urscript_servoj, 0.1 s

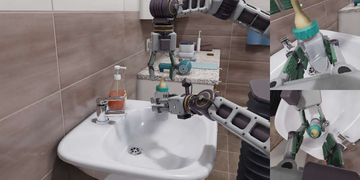R joints 116 -3 -105 68 -60 86 135, 547 149 1030, 0 0 -100, 93 37 0, 60. L joints 11 69 -31 134 23 -21 40, 546 148 923, 76 -59 -27, -61 -79 1, 49. Torso joints 255. Camera 365 999 1246, 30 -90 -30, -95 -32 0
servoj([2.0247, -0.0475, -1.8287, 1.1927, -1.0466, 1.4992, 2.3564]) # right
rq_move(118) # right
servoj([0.1940, 1.1967, -0.5490, 2.3335, 0.4073, -0.3712, 0.7056]) # left
rq_move(144) # left
set_torso([0.255])

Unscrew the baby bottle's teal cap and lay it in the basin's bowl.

servoj([2.0064, -0.0439, -1.8481, 1.2163, -1.0611, 1.4679, 2.3860]) # right
servoj([0.1933, 1.1964, -0.5480, 2.3344, 0.4064, -0.3719, 0.7063]) # left
rq_move(187) # left
